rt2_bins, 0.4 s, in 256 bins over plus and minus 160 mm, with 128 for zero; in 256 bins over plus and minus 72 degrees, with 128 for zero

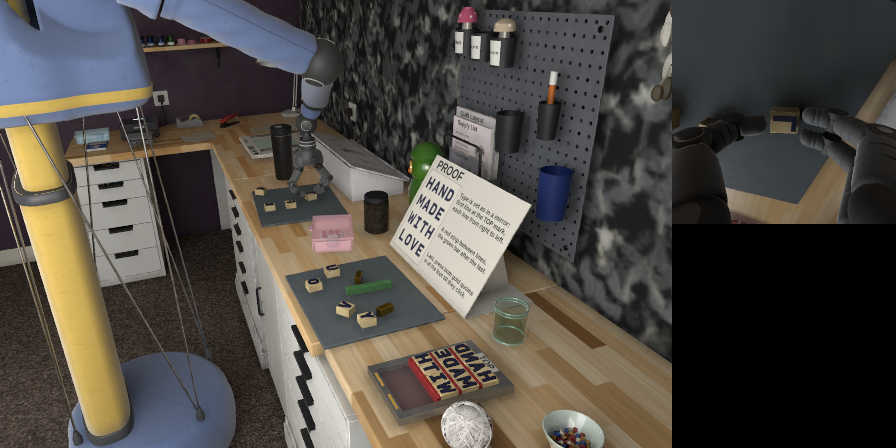R 691 87 768, -1 0 -100, 100 5 -1, 41, tips 0 -32 159, 15 31 160, -15 31 160. Base. Camera -36 -1573 1460, 41 82 -41, 89 -46 -4

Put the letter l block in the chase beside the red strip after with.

0 128 128 128 128 128 128 222 128 138 128 128 118 128 128 118 128 128 128 128
